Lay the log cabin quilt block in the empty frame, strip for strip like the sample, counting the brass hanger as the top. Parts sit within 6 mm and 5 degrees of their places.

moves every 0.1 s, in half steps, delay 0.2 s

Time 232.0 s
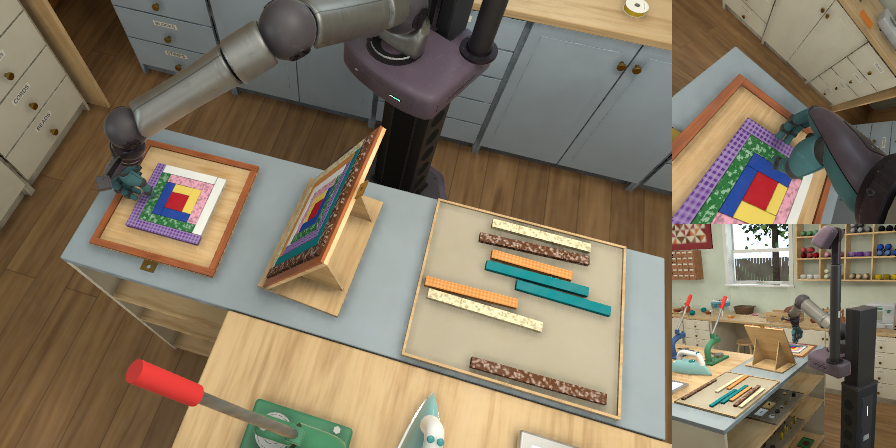C563 R391744395528596492407529524025t515526625i524567625m506567625r490540566l479539559e481651422

R645404483502480504500
R651400484502476504500
R651400484502474504500
R651398484502472504500
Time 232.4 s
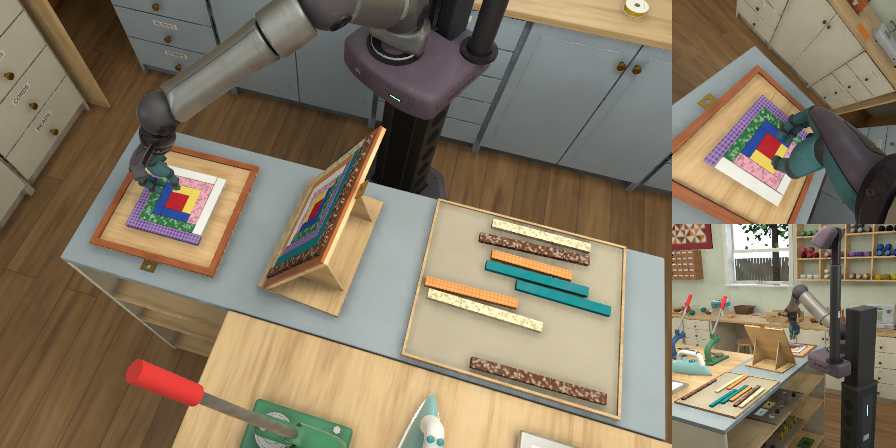C563 R411730392527596494405527516025t515526625i524567625m506567625r490540566l479539559e499633421

R651398484502470504500
R651398484502470504500
R651398484502468504500
R651398484502466504500
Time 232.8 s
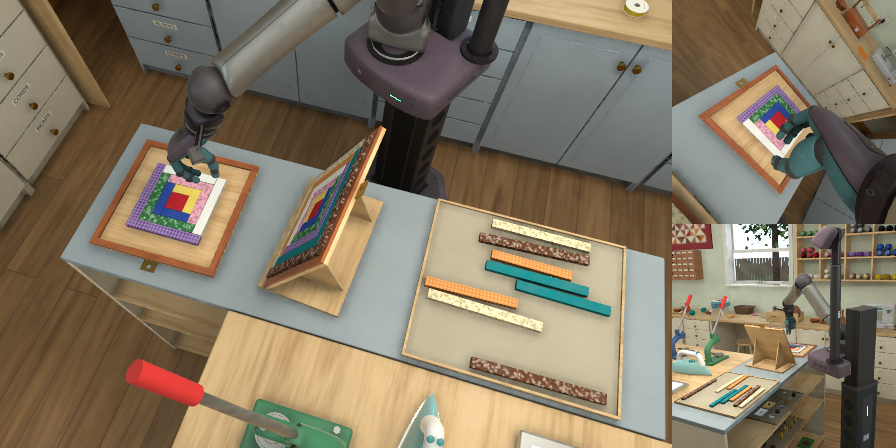C563 R436714389524597498403524501025t515526625i524567625m506567625r490540566l479539559e520617430

R650398486501464506500
R652400486499464506500
R653402484499464506500
R655404484499464506500
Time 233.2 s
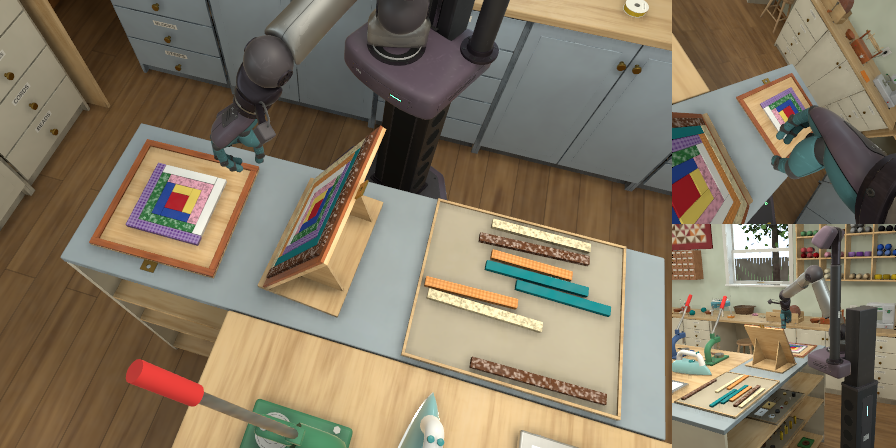C563 R461698386521598503404521483025t515526625i524567625m506567625r490540566l479539559e536606448

R657410482499462506500
R661416483497462506500
R667432482497462506500
R671454478497462506500
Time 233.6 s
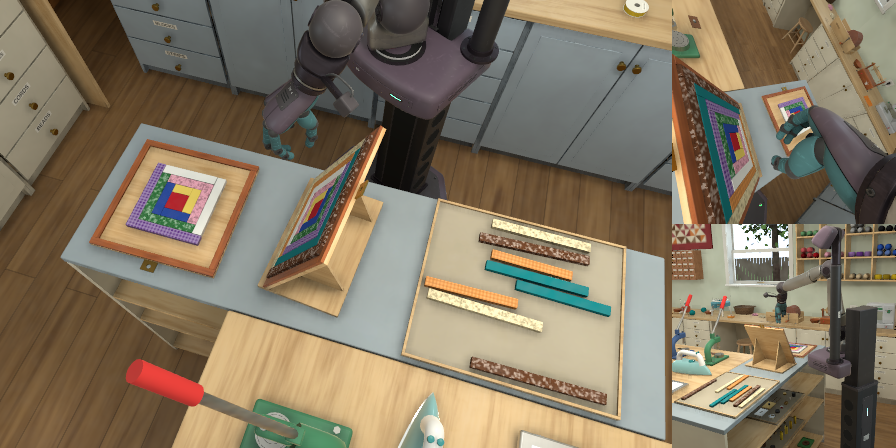C563 R486682383516599506408517464025t515526625i524567625m506567625r490540566l479539559e539600469

R673488476497462506500
R670524472495462506500
R664556471495462506500
R654580470496462504500
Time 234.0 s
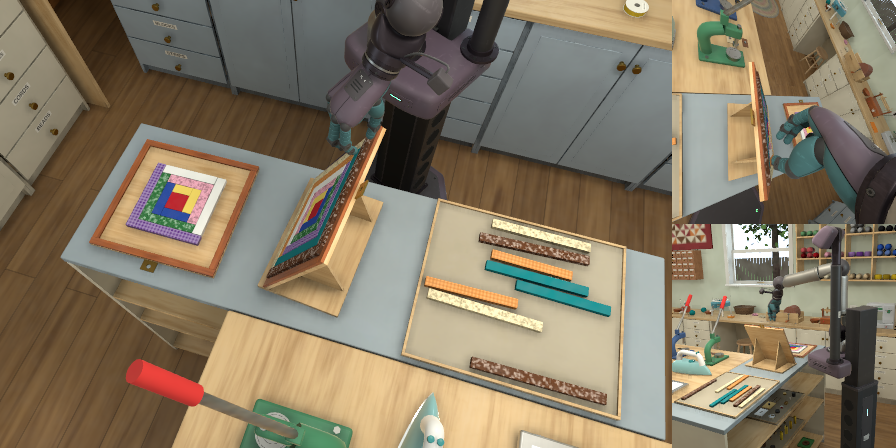C563 R513674379511599507418513444025t515526625i524567625m506567625r490540566l479539559e536600480

R646598469496464504500
R640608469496466504500
R636614470494466503500e570514429
R634616470494468503500
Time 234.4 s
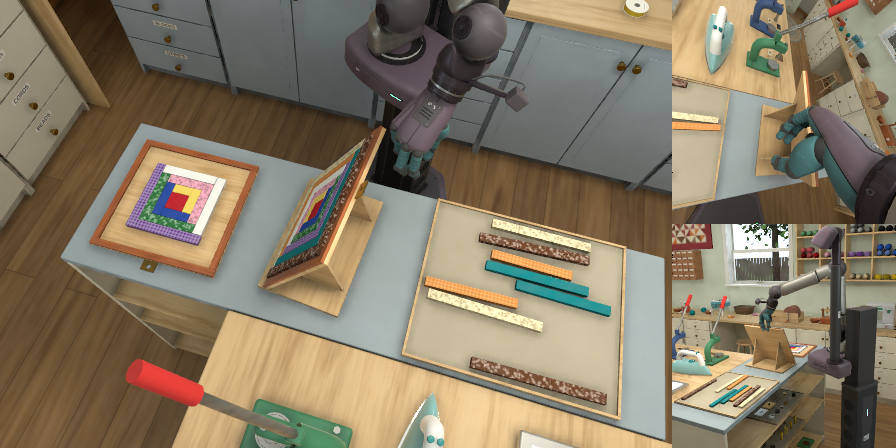C563 R539685374506600506431509428025t515526625i524567625m506567625r490540566l479539559e539600474

R632616470494468501500
R632616470494470501500
R632616468494472501500
R632616468494474501500
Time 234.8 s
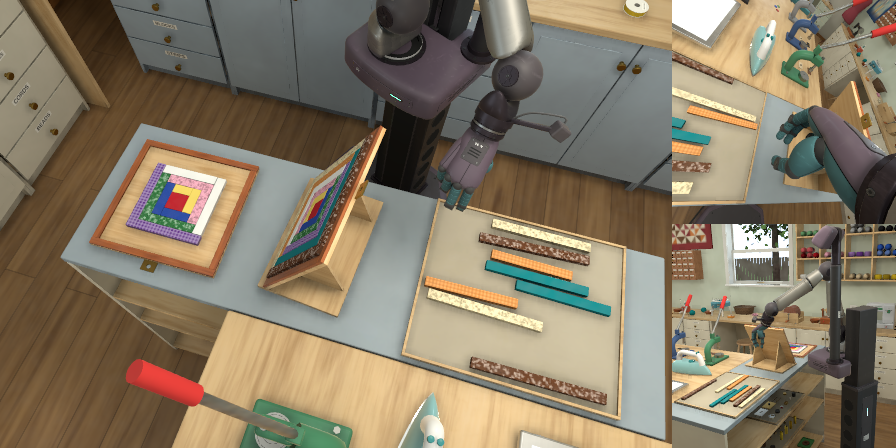C563 R562704368502600505446505416025t515526625i524567625m506567625r490540566l479539559e552603462

R632614468496476502500
R630612468496478500500
R622602469496482500500
R608590471496486500500
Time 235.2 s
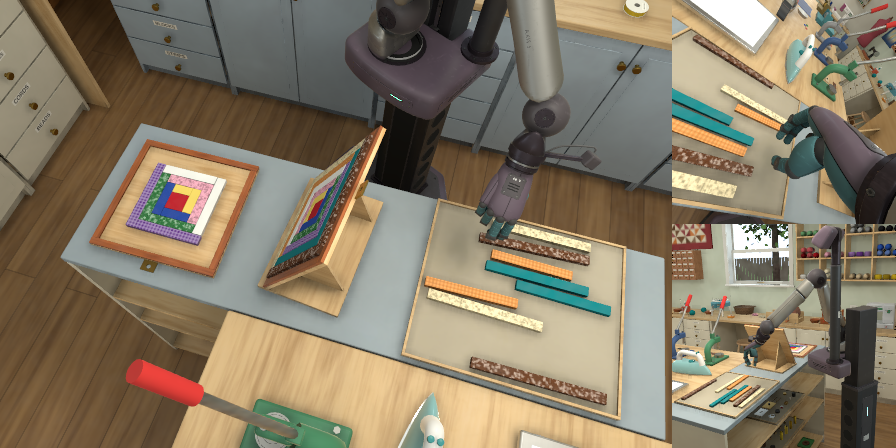C563 R584723362500600503459502409025t515526625i524567625m506567625r490540566l479539559e568612449

R589572477496490500500
R566554483496492500500
R545534491
R523518494
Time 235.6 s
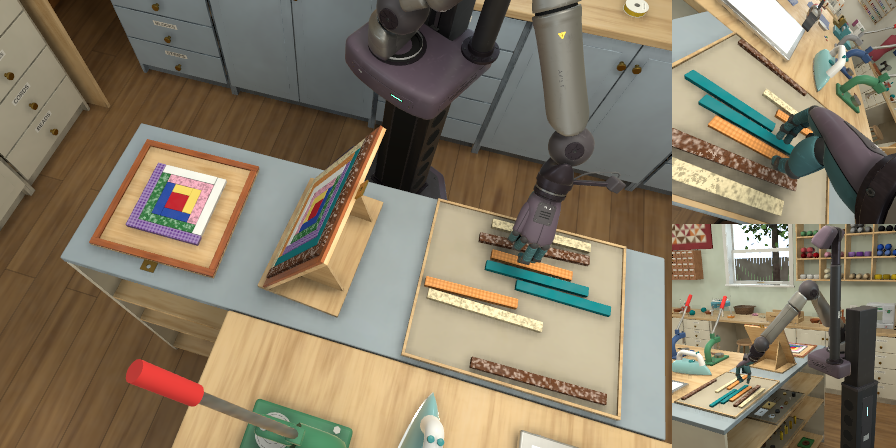C563 R602739357500600501468501405025t515526625i524567625m506567625r490540566l479539559e583624441

hold
hold
hold
hold
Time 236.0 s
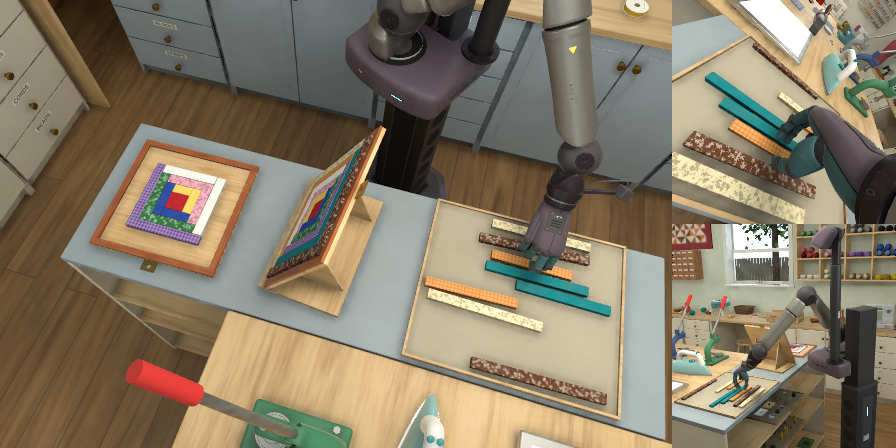C563 R608744356500600500470500405025t515526625i524567625m506567625r490540566l479539559e588629440

hold
hold
R496498502
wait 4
R500512502
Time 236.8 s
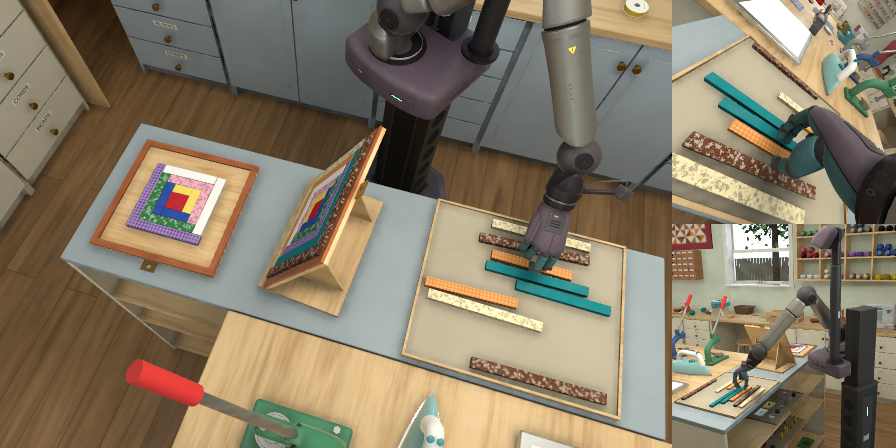C563 R608744356500600500470500405025t515526625i524567625m506567625r490540566l479539559e588629440

R498524502
R498530500
R498526500
hold
R500506502t500499500i500502500m500501500
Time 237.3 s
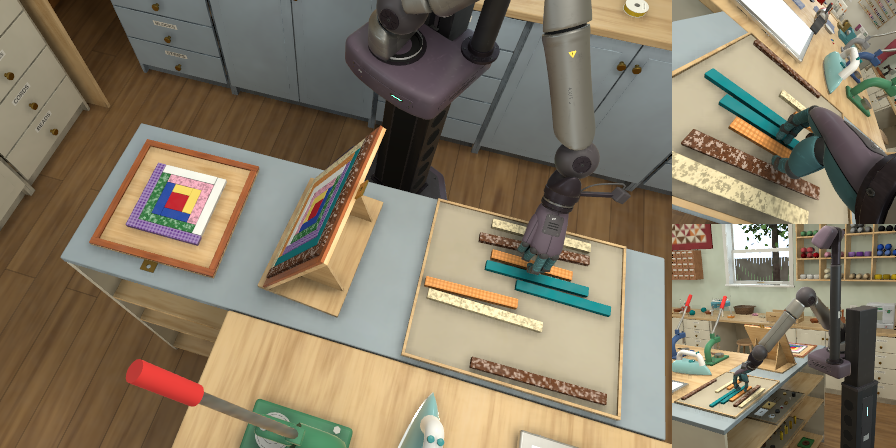C563 R608747356500600500470500405025t515526625i524567625m506567625r490540566l479539559e589631439

R501500506
R501500512m500501500
R502500514
R502500516
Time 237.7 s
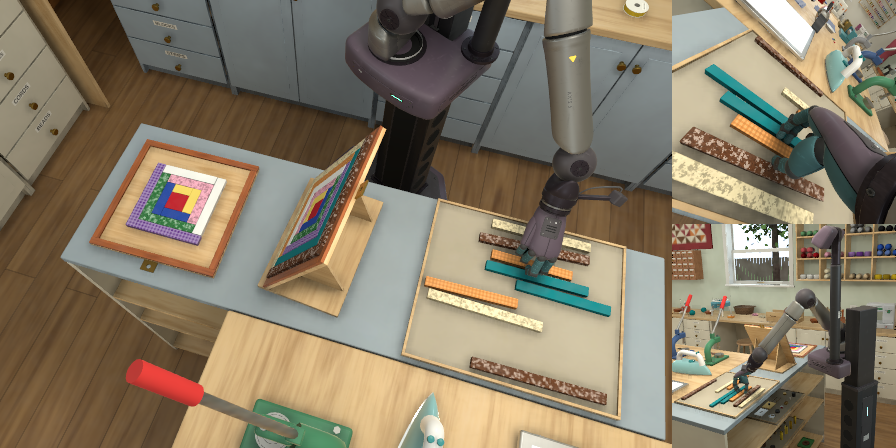C563 R608749356500600500470500405027t515526625i524568625m506568625r490540566l479539559e590632439

R504500517
R504500517
R504498517
R503498512t500499499
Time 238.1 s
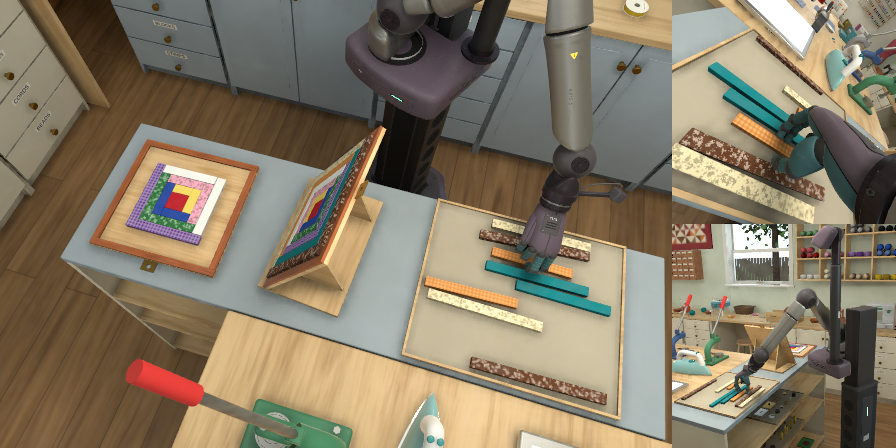C563 R609749358500600500470500405027t515526625i524568625m506568625r490540566l479539559e591632440

hold
Rt500499500
R498492504
R498486502
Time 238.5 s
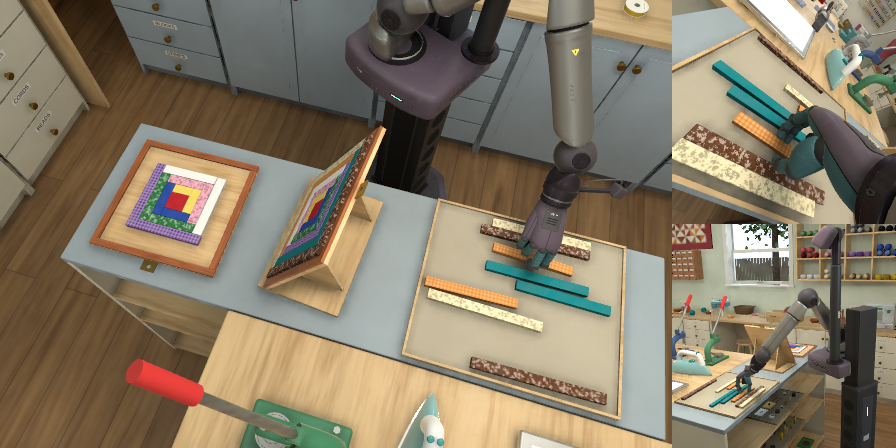C563 R609749360500600500470500405028t515526624i524569625m506568625r490540566l479539559e592631442

R495476493
R494470485
R494476485
hold
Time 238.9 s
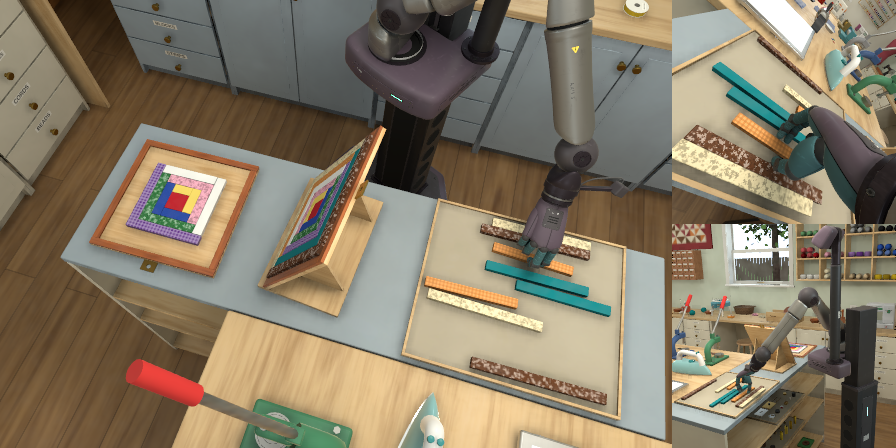C563 R609747360500600500470500405028t515525624i524569625m506568625r490540566l479539559e591630442

hold
hold
hold
R498510500500504500500
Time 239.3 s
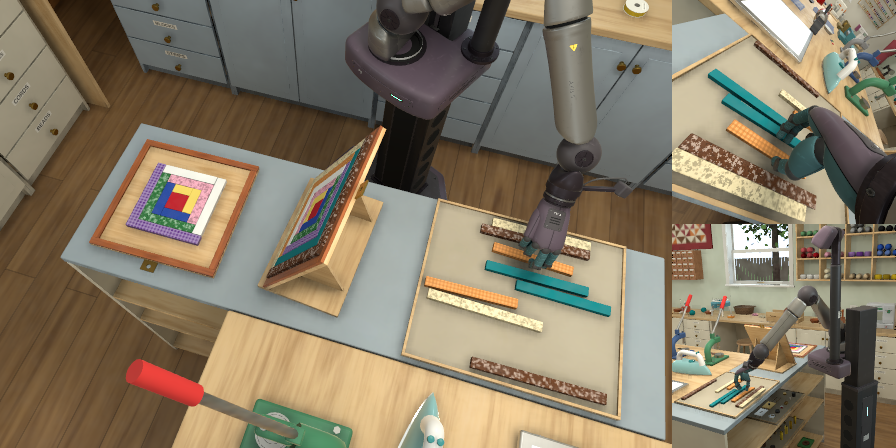C563 R609744358500600500470500405028t515525625i524569625m506568625r490540566l479539559e589629441

R498524498500508500500
R500530498500508500500
R500528500500506500500
R500522502
R500516502
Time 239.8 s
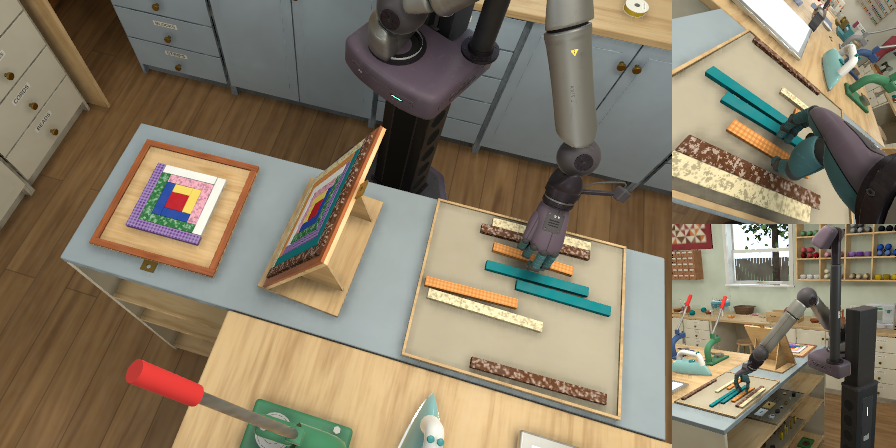C563 R609747357500600500467500406028t515525625i524569625m506568625r490540566l479539559e590631440

hold
hold
hold
Rt500506500i500495500m500495500
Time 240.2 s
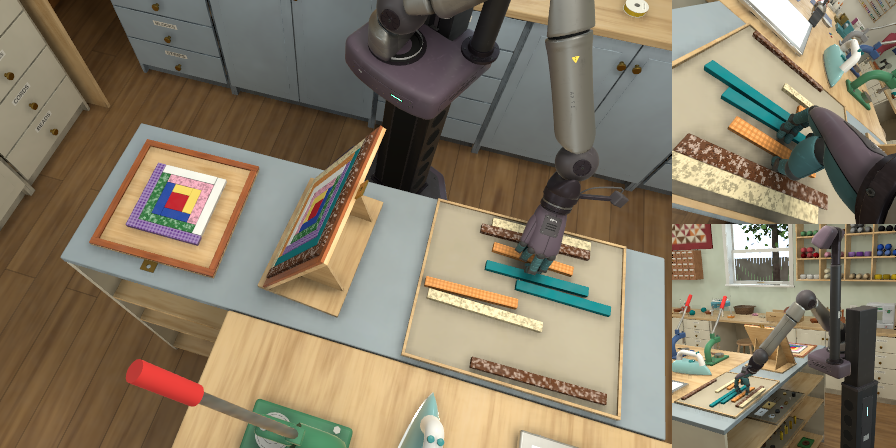C563 R609750357500600500465500406028t515525625i524569625m506568625r490540566l479539559e592633440

hold
Rt500506500i500495500m500495500
Rt500502500i500495500m500495500
Rt500500499i500497500m500500499
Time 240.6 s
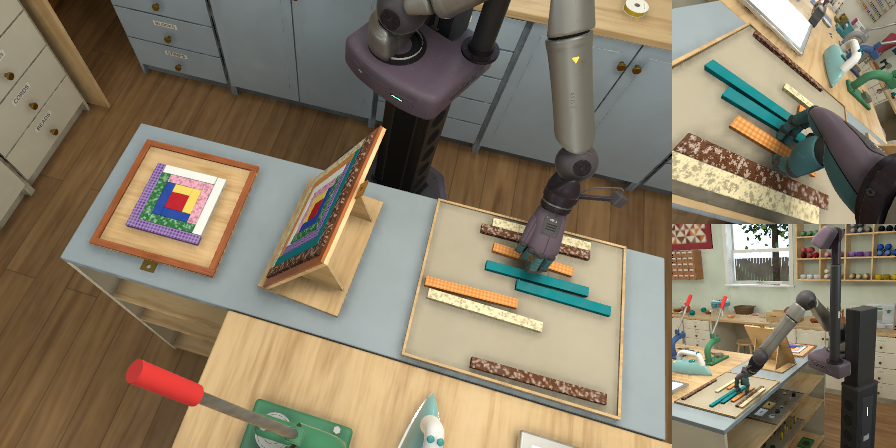C563 R609751357500600500466500406020t515529625i524564625m506564625r490540566l479539559e592633440

R498498502t501506498i499498499m500498499
Rt501511497i499498499m500497498r500501498l500501498
Rt502514496i499496498m499495498r500500497l501500497
Rt501512497r500500497l501501497
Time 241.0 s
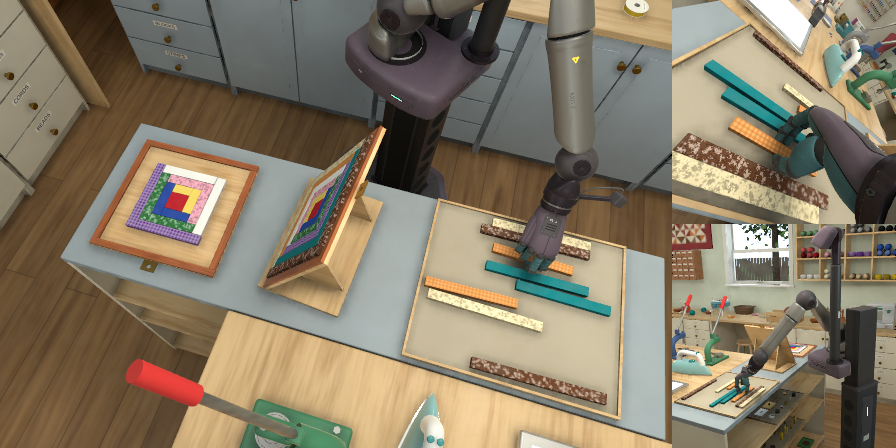C563 R609751357500600500466500406019t515529624i524563625m507563625r490540566l479539559e592633440

Ri499494498m500494498r500500497l501501497
Rr500500497
R498494500r500500497l500500498
R498488500r500500497l500500498
